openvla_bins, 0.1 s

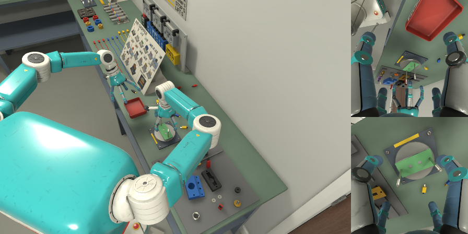R -48 24 1175, -3 63 78, 65 -57 49, 109, tips 0 -61 124, 62 0 124, 0 61 123, -61 0 124. L -255 -115 1232, 34 76 55, -15 -53 83, 126, tips 0 73 123, 73 0 123, 0 -73 123, -73 0 123. Base. Camera 1057, 3 -63 -77

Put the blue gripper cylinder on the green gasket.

135 142 120 128 127 127 189 128 130 129 125 128 129 128 125 129 132 128 129 128 128 128 128 128 128 255 128 128 128 128 128 128 128 128 128 128 128 128 128 128 128
